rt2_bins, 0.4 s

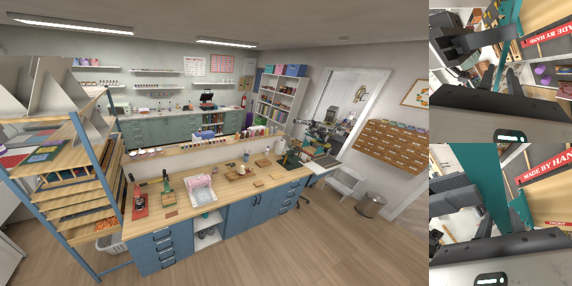R 441 20 279, 30 64 -71, -29 -64 -71, 35. L 500 -11 314, -30 -64 -71, 66 40 -63, 28. Base. Camera 2803 784 1199, -50 -71 -49, -84 55 5

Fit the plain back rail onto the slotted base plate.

0 128 128 128 128 128 128 254 125 123 122 127 127 128 191 128 128 128
